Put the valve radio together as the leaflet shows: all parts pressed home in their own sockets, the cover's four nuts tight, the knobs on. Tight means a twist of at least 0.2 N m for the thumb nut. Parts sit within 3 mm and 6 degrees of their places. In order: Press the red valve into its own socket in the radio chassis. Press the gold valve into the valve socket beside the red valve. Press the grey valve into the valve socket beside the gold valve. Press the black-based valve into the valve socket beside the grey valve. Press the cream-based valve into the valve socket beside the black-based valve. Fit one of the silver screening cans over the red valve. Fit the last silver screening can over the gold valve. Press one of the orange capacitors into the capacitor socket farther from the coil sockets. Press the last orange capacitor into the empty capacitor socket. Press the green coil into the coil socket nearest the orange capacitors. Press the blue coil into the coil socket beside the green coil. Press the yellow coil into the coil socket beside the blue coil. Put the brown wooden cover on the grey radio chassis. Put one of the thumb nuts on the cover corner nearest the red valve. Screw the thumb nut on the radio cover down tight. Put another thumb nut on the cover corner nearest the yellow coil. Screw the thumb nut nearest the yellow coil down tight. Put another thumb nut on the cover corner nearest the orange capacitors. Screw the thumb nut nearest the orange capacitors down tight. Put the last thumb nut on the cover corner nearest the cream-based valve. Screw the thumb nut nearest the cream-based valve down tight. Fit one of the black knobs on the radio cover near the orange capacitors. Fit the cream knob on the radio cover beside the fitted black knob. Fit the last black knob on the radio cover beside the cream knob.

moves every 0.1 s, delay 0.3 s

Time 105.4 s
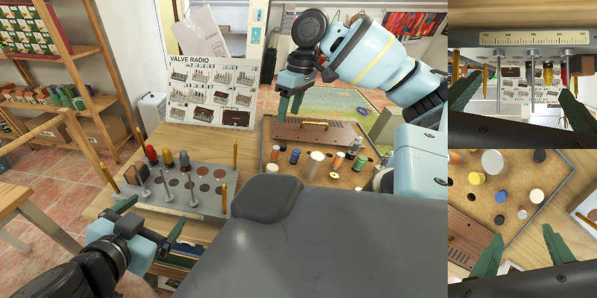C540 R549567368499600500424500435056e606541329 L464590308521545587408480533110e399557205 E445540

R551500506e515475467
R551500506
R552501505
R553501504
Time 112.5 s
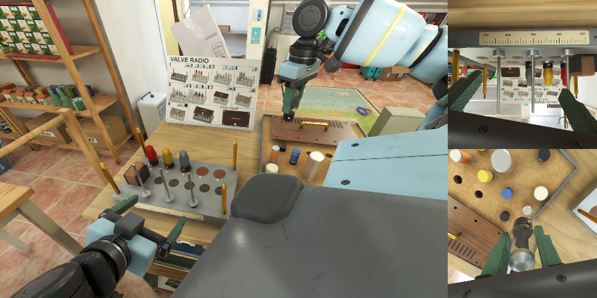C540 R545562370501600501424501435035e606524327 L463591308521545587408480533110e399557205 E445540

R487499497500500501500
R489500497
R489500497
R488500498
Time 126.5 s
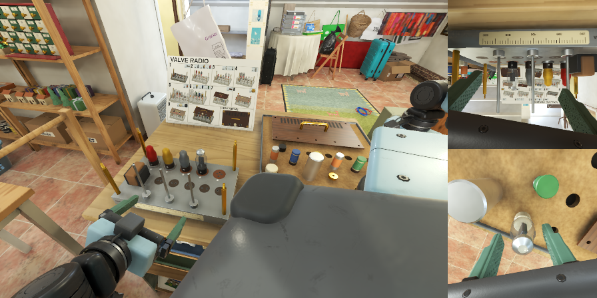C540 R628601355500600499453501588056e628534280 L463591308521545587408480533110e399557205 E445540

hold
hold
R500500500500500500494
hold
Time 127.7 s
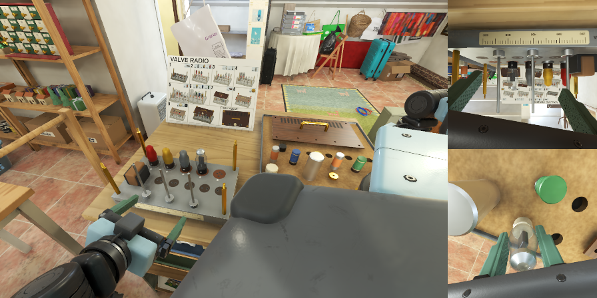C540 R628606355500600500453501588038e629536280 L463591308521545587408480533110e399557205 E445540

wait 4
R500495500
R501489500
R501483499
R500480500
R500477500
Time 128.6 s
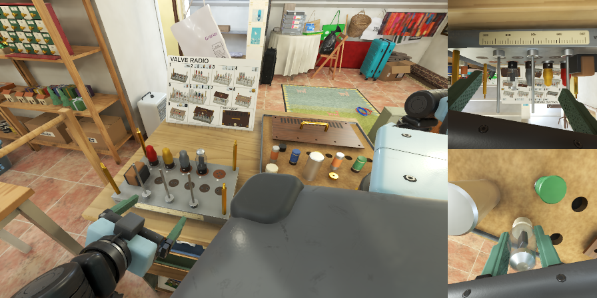C540 R628605355500600500453501588034e629536280 L463591308521545587408480533110e399557205 E445540

R500475500
R500470500e499491498
R499466501
R500461501
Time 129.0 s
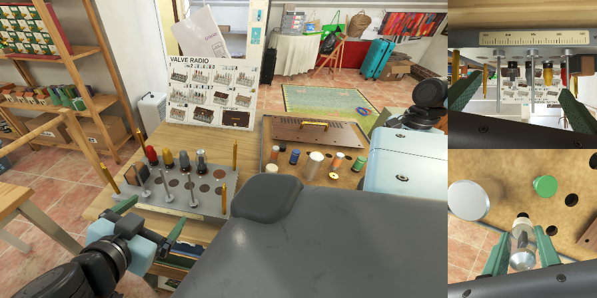C540 R628597355500600500453501588034e628532279 L463591308521545587408480533110e399557205 E445540

R500458502
R493455501
R482456499e496485501
R470465497
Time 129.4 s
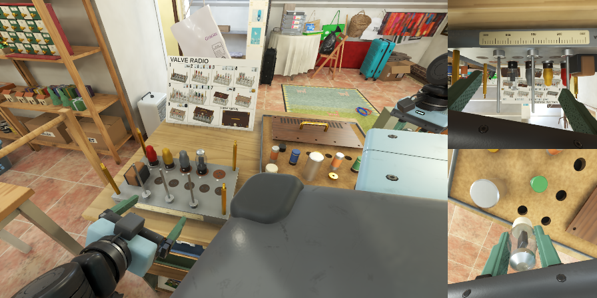C540 R628583356500600500453500588034e627527279 L463591308521545587408480533110e399557205 E445540

R460477497
R452487498500501501500
R447494498500501501500
R446497498e496495512
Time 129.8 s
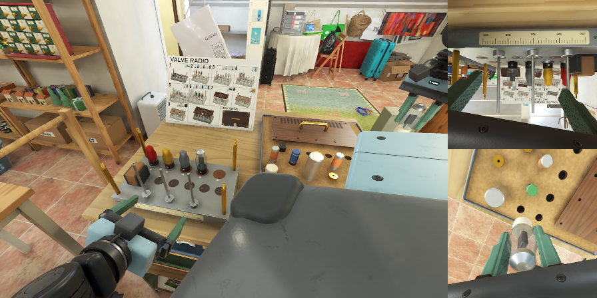C540 R621565355501600500453500589034e626520279 L463591308521545587408480533110e399557205 E445540

R446498498
R447499499
R448500500
R448501500500501501500
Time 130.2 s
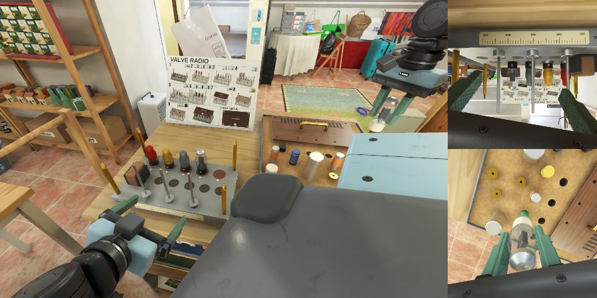C540 R599561354501600500454500589034e624516282 L463591308521545587408480533110e399557205 E445540

R448501500e491495529
R448501499
R449501499
R450501498
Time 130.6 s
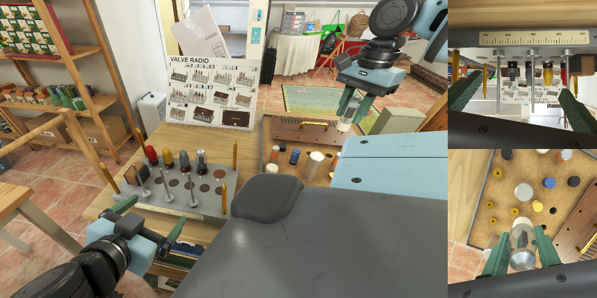C540 R577560354501600500455500589034e621512291 L463591308521545587408480533110e399557205 E445540

R450501496e482500536
R450501496500501500500
R450500497
R449500497
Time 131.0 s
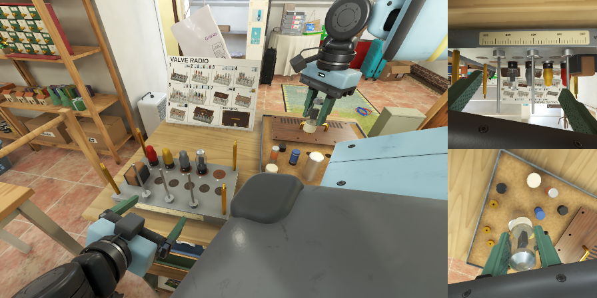C540 R554561353500600500455500589034e615510305 L463591308521545587408480533110e399557205 E445540

R450500497
R457500498
R464499499
R468498499500501501500
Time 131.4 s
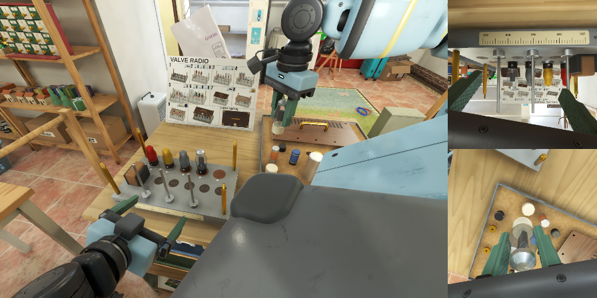C540 R533561352501600500456501590034e604511323 L463591308521545587408480533110e399557205 E445540

R466499499e471471505
R461500499e463453496
R458504499
R463517500
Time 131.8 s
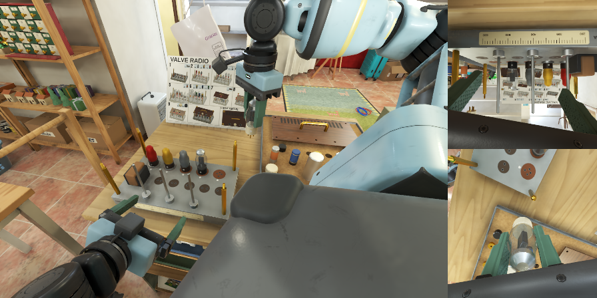C540 R516561351501600500457501590034e591513335 L463591308521545587408480533110e399557205 E445540

R473531501
R486538501
R495539500
R500535500
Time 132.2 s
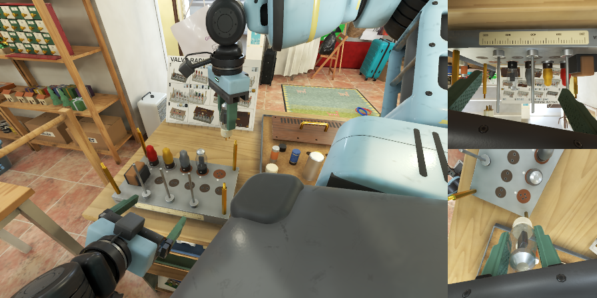C540 R500564351501600499457501590034e575498336 L463591308521545587408480533110e399557205 E445540

R501531500
R500526500
R499523500
R500519500
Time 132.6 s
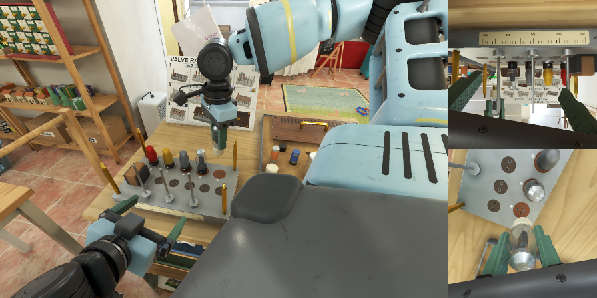C540 R496580350500600499457501590034e568501340 L463591308521545587408480533110e399557205 E445540

R501516500
R501512500
R501508500
hold
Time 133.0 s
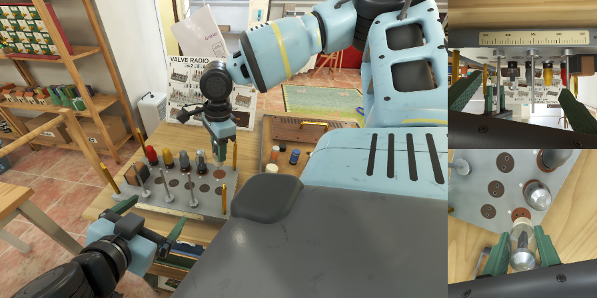C540 R496591351500600500457501590034e566503342 L463591308521545587408480533110e399557205 E445540

hold
R500500500
hold
hold
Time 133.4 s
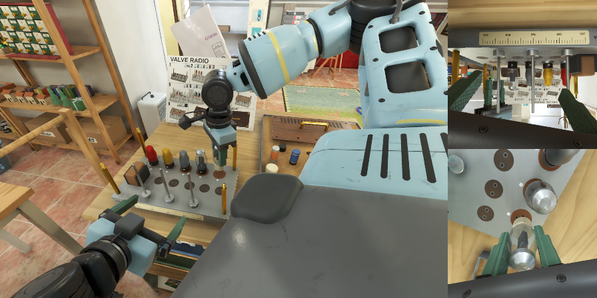C540 R496594350500600500457500590034e565504343 L463591308521545587408480533110e399557205 E445540

hold
hold
hold
R500501500
R500503499
R500504498
R500504499
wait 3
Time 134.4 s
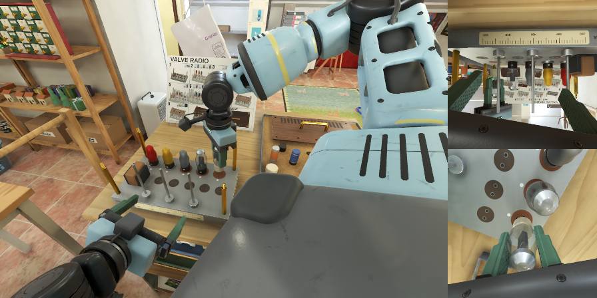C540 R496595350500600500457500590034e564505344 L463591308521545587408480533110e399557205 E445540

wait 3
R499500499
hold
R500501499
R501503500
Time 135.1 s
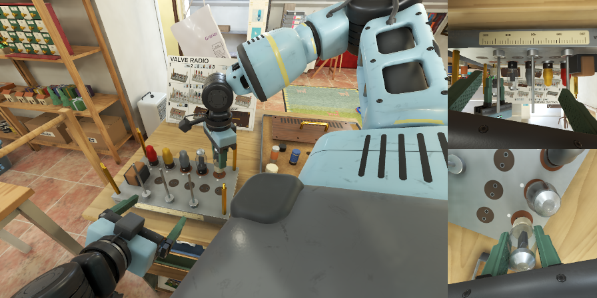C540 R496596350500600500457500590034e564505344 L463591308521545587408480533110e399557205 E445540

R500504500
R499503500
R499502500
R500503500
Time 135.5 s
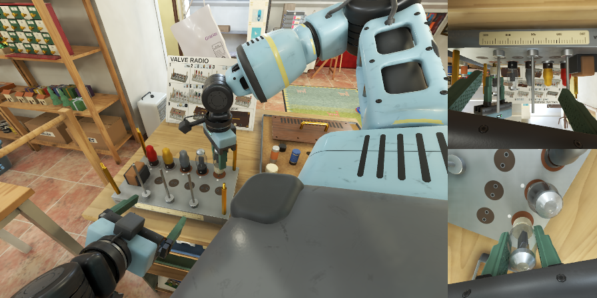C540 R496597350500600500457500590034e564505344 L463591308521545587408480533110e399557205 E445540

hold
R500503500
R499503500
R499503500
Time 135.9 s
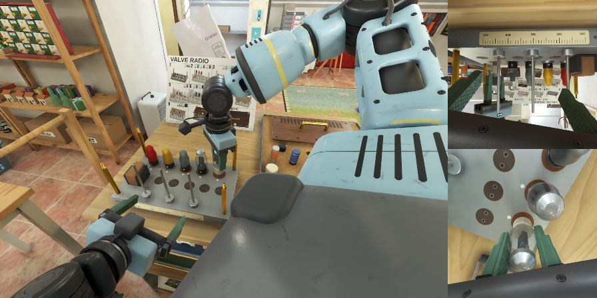C540 R496598350500600500457500590034e563505344 L463591308521545587408480533110e399557205 E445540

hold
R500501500
hold
hold
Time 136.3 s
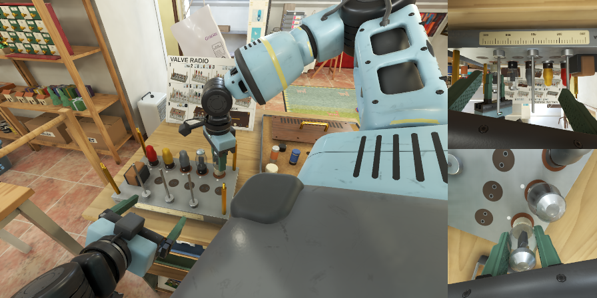C540 R496599350501600500457500590034e562505344 L463591308521545587408480533110e399557205 E445540

R500502500
R500504500
R500506500
R500505500
R500505500
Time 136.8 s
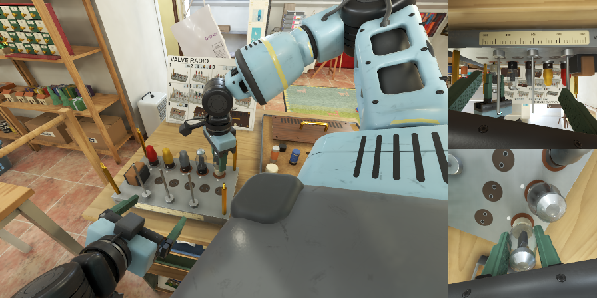C540 R496599350500600500457500590034e563506344 L463591308521545587408480533110e399557205 E445540

R500506500
R500506500
R500506500
R500506500
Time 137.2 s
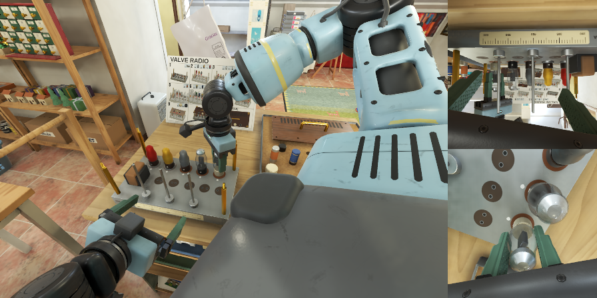C540 R496600350500600500457500590034e562506345 L463591308521545587408480533110e399557205 E445540

R500506500
R500506500
hold
R500506500
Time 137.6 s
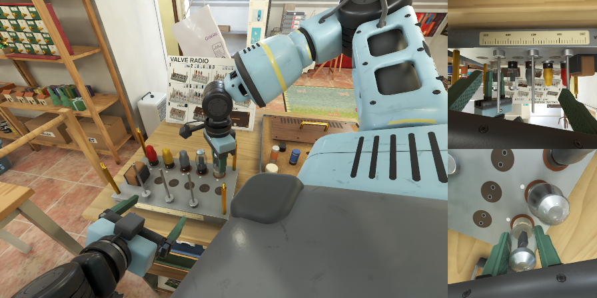C540 R496601350500600500457500590034e562506345 L463591308521545587408480533110e399557205 E445540

hold
hold
R499501500
R499502500500500500514
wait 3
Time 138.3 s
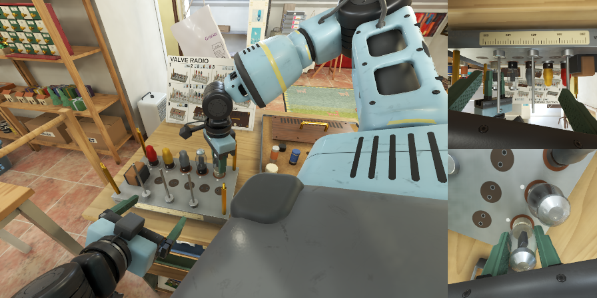C540 R496601350500600500457500590034e562506345 L463591308521545587408480533110e399557205 E445540

hold
hold
R500489500
R500478500
R500469499
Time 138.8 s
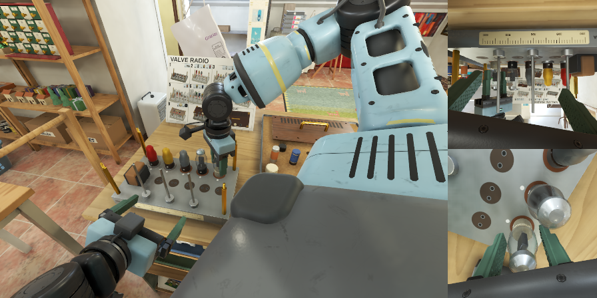C540 R496601350500600500457500590048e561506345 L463591308521545587408480533110e399557205 E445540

R501466499
R500462499
R500461500499498500500
R502466500500493500500
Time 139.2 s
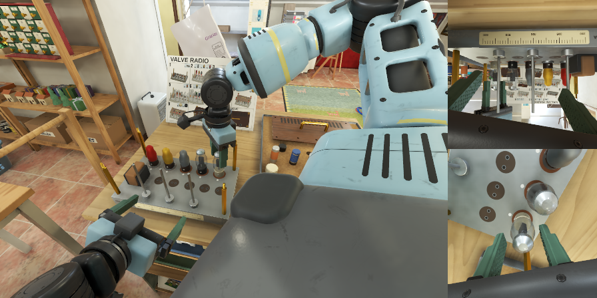C540 R496591350500600500457500590048e565504343 L463591308521545587408480533110e399557205 E445540

R505472500500487500500
R509476500500483499500
R513479500500482499514
R518485501500482500500
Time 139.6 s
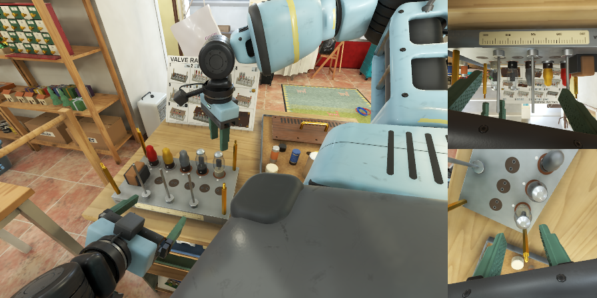C540 R496576350500600500451500587048e570500339 L463591308521545587408480533110e399557205 E445540

R522490502500482500500
R523495501500482499500
R524498500500482499500
R525500501500482500500
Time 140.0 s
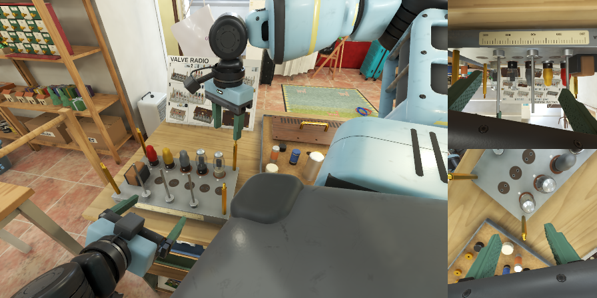C540 R503568350500600500429500571062e578503338 L463591308521545587408480533110e399557205 E445540

R525501501500481500500
R526502501500481499500e521519493
R526501501500482499500
R527500501500482499500
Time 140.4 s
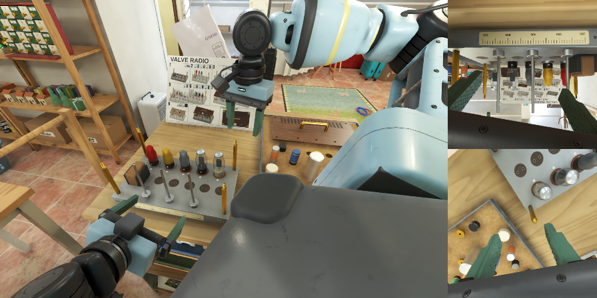C540 R513567350499600500413499549062e589514338 L463591308521545587408480533110e399557205 E445540

R527500501500482499500
R527501501500482499500
R527501501500482500500
R527501501500482500500
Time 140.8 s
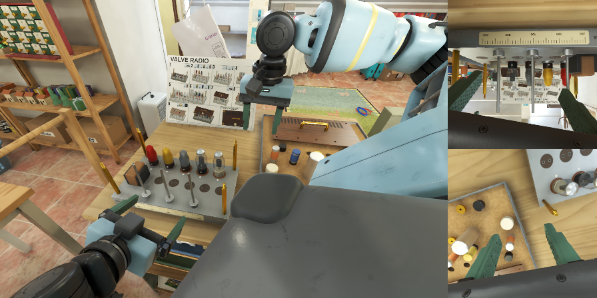C540 R525567350500600500403500523062e598518332 L463591308521545587408480533110e399557205 E445540

R527501501500482500500
R526502501500482499500
R525502501500482499500
R526502501500481500500
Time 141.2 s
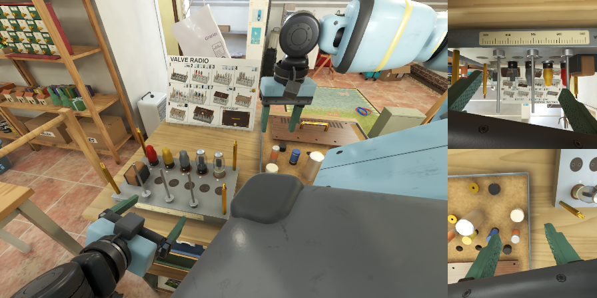C540 R536568351500600500400500496062e606515322 L463591308521545587408480533110e399557205 E445540

R527501500500481500500
R526500500500482500500
R524500501500482499500
R523502502500482499500
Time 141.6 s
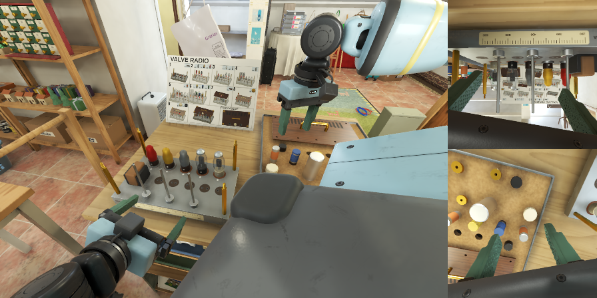C540 R547568351500600500405500469062e613514312 L463591308521545587408480533110e399557205 E445540

R523504502500482500500
R524507502500485500500
R524512501500489499500e509508485
R521519500500494499500
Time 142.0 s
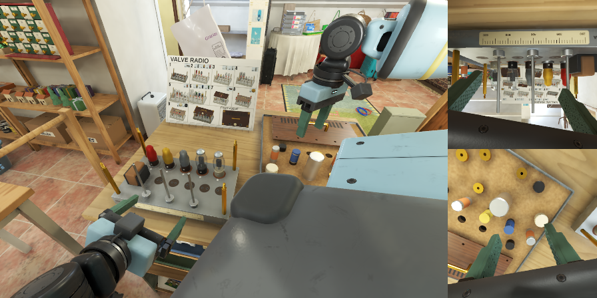C540 R558569352500600500417500445062e618516304 L463591308521545587408480533110e399557205 E445540

R517523500
R511523500
R505521501
R502517501
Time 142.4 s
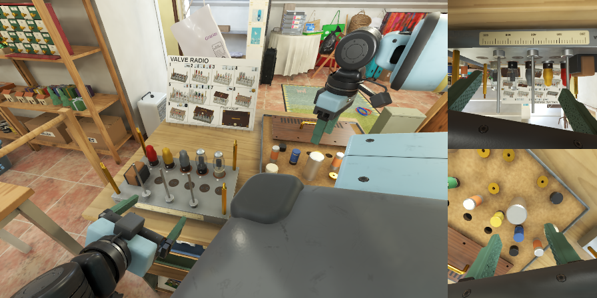C540 R567575352500600500425500434062e621519298 L463591308521545587408480533110e399557205 E445540

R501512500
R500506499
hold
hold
